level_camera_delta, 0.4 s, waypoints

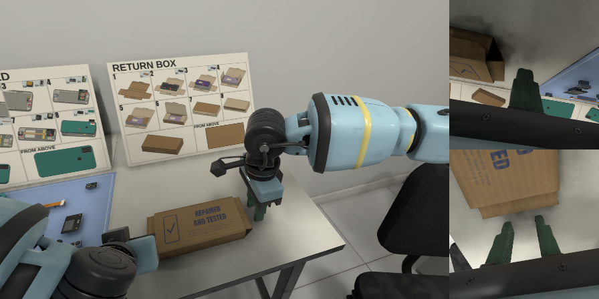R 71 416 318, 0 100 0, -29 0 96, 31. L -182 408 228, -20 72 66, -96 -1 -28, 0. Base. Camera 441, 0 61 80, 100 0 0

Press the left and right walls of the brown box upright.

R482501494500500500500 L514497515500500500500 B501500500
